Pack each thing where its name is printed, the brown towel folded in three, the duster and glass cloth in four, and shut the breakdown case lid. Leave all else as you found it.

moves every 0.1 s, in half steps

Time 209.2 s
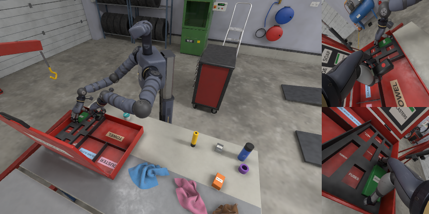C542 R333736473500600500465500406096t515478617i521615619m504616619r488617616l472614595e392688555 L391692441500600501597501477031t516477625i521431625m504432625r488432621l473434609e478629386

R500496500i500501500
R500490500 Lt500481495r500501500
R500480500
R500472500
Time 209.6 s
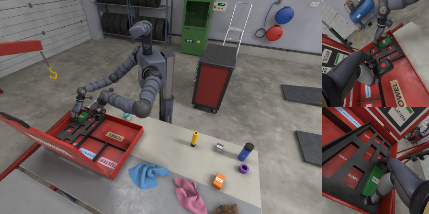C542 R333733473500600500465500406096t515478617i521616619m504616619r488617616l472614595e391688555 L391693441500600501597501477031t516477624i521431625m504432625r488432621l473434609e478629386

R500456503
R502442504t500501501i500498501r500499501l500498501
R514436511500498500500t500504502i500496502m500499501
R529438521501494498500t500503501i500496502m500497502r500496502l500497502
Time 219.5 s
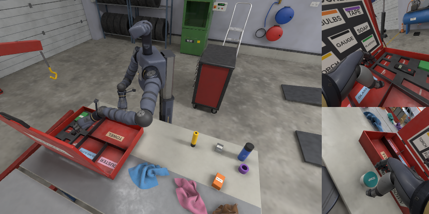C542 R427728480500600500513500401079t515500624i520594626m504594625r488595622l472593607e415710576 L369700417456588520579527555072t515497625i521410626m504410625r487409621l472409608e479647387

R500508500l501500500 L539486475512470510500t500503500i500496500m500497500r500497500l500496498
R500508500l500501500 L537486476514470511500
R500508500r500499500 L537486476514470511500t500503500i500497500m500497500r500497500l500497499e535492498
R500508500l500501500 L539486475512470510500
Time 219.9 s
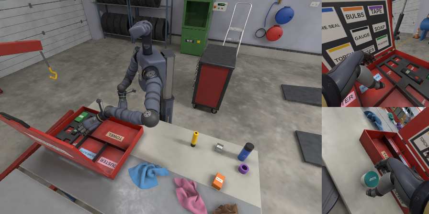C542 R427730480500600500513500401078t515500624i520594626m504594625r488594621l472594607e416710577 L376696411445582517562527574079t515500625i521406626m504407625r487406621l473407608e488646386

R500508500 L539486475514468508500t500503500i500497500m500497500r500497500l499495498
R500508500 L540488476514468508500
R499508502t500501500i501499500m500499500 L540488476512470510500t500503500i500497500m500496500r500497500l500497499
R499508502 L539486475512470510500
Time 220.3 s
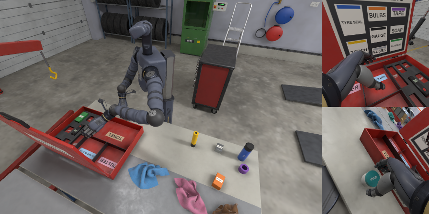C542 R427731480500600500513500401077t515501624i521593626m504593625r488594621l473594607e416711577 L385693405436576510540522589086t515503625i521403626m504403625r487403622l472403606e495645386

R500508500 L537486476514470511500t500503500i500497500m500497500r500497500l500497499
R500506500 L537486476514470511500i500498500m500498500
R500506500 L539486475512468510500t500503500i500498500m500497500r500497500l500498499
R500506500 L539486477514468508500
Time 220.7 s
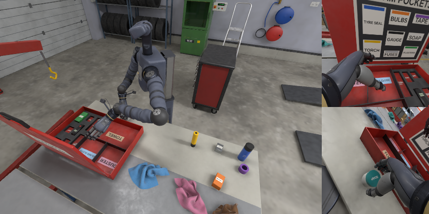C542 R427733480500600500513500401077t515501624i521593626m504593625r488594621l473594607e417711578 L393690400428569501516515597092t515507625i521400626m504400625r487399622l472401605e500643386

R500506500 L539486477514470508500t500503500i500498500m500497500r500497500l500497498
L537486476512470510500i500498500
R502502501r500499500 L537488476512470510500t500502499i500498499m500498500r500497500l500497499
R500502500 L532488480512472510500t500501500
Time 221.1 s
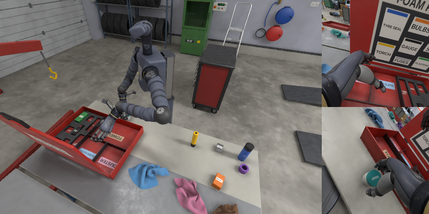C542 R427734480500600500513500401077t515501624i521593626m504593625r488593621l473594607e417711578 L401687394424564491493505600096t515510623i521399626m504397625r487396622l472399604e504641387

R500502500 L528488481509476508500i500498499m500498500
L520492488506484505500i500496499
L511496493505490504500m500499500
L505498497
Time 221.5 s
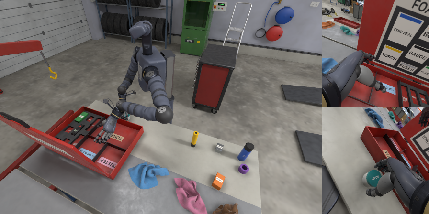C542 R427734480500600500513500401077t515501624i521593626m504593625r488593621l473594607e417711578 L405685391423562486482500598096t515510624i521397625m504396625r487395622l472397603e506640387

hold
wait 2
Rt500506500i500497500m500495500r500495500l500495502
hold
Rt500506500i500497500m500495500r500495500l500495501
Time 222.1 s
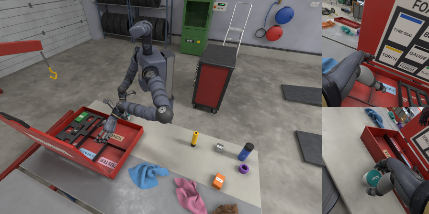C542 R427734480500600500513500401069t515505624i521590626m504589625r488589621l473590609e417711578 L405685391423562486482500598096t515510624i521396625m504396625r487395622l472397603e506640387

Rt500505500i500497500m500495500r500495500l500496500
Rt500505500i500497500m500495500r500495500l500496500
Rt500505500i500497500m500495500r500495500l500495500
Rt500505500i500496500m500495500r500495500l500495500
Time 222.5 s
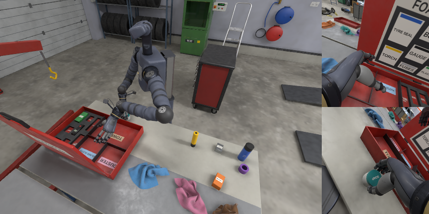C542 R427734480500600500513500401059t515511624i521587626m504583625r488583621l473584609e417711578 L405685391423562486482500598096t515510624i521396625m504396625r487395622l472397603e506640387

Rt500504500m500495500r500495500l500495500
Rt500504500i500496500m500495500r500495500l500496500
Rt500504500i500496500m500495500r500495500l500495500
Rt500499500i500496500m500500499r500495500l500495500
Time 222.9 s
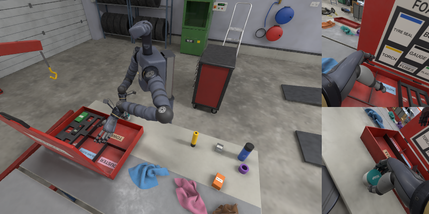C542 R427734480500600500513500401052t516514624i521582626m504579626r488577622l473578609e417711578 L405685391423562486482500598096t515510624i521396625m504396625r487395622l472397603e506640387

Ri500496500m500501500r500495500l500495500
Ri500495500r500495500l500495500
Ri500495500r500495500l500495500
Rt500504500i500498500m500499500r500502500l500503500
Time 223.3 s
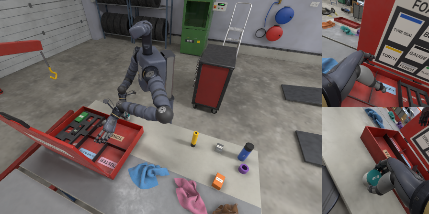C542 R427734480500600500513500401052t515512624i521578626m504580626r488571622l473571609e417711578 L405685391423562486482500598096t515510624i521396625m504396625r487395622l472397603e506640387

Rt500513499i499496499m500497499
Rt501520497i499492498m500495498
Rt501521497i499489498m500495499
R500494500i500487498m500492499r500498500l500499500
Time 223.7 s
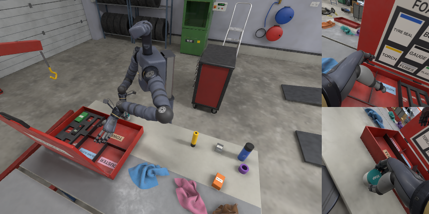C542 R427734480500600500513500401047t515517624i521578625m504579625r488574622l473576609e417711578 L405685391423562486482500598096t515510624i521396625m504396625r487395622l472397603e506640387

R499486502t501519497i500486498l500498500
R499474502
R496462502t501520496e494496488
R490446502
